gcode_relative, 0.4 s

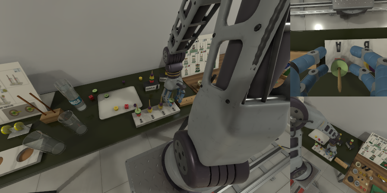R 576 -117 86, -30 -5 -95, 0 100 -5, 40, tips 18 -28 147, 18 28 147, -18 28 147, -18 -28 146. Base. Head -21 48. Camera 305 162 519, 62 -24 -75, -36 -93 0

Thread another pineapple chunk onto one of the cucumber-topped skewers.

G91 G1 X-1.5 Y0.3 Z17.9 A2.5 B-3.1 C-0.1 S40.9
